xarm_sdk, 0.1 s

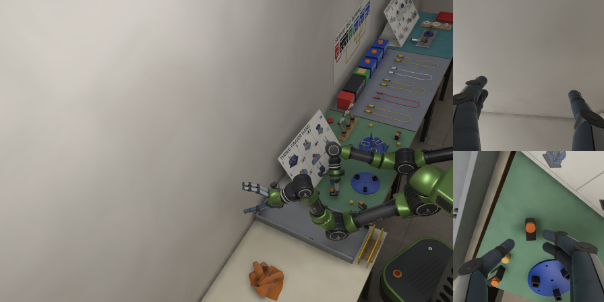R 512 291 872, 0 0 -100, 85 -53 0, 44, tips 0 -31 146, 12 30 147, -12 30 147. L 451 812 1305, 55 83 12, -4 17 -98, 126, tips 0 75 145, 12 -74 147, -12 -74 146. Base. Camera -433 1137 2592, 66 -22 -72, -50 -84 -20
right.set_servo_cartesian([512.2, 290.9, 871.6, 180.0, 0.2, 58.2])
right.set_gripper_position(296)
right.move_thumb(0.0, -31.1, 145.5)
right.move_index(11.5, 29.9, 146.5)
right.move_middle(-11.5, 29.9, 146.5)
left.set_servo_cartesian([450.9, 811.8, 1304.9, -82.8, 7.4, -32.4])
left.set_gripper_position(850)
left.move_thumb(0.0, 75.2, 145.4)
left.move_index(11.5, -73.6, 146.7)
left.move_middle(-11.5, -73.7, 146.3)
base.move(0.0, 0.0, 0.0)

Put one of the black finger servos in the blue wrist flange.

right.set_servo_cartesian([513.5, 292.2, 844.5, 180.1, -0.1, 56.4])
right.set_gripper_position(293)
right.move_thumb(0.0, -31.4, 145.1)
right.move_index(11.5, 29.7, 146.6)
right.move_middle(-11.5, 29.7, 146.6)
left.set_servo_cartesian([451.1, 811.8, 1304.5, -82.8, 7.4, -32.4])
left.move_index(11.5, -74.1, 146.5)
left.move_middle(-11.5, -74.6, 146.3)
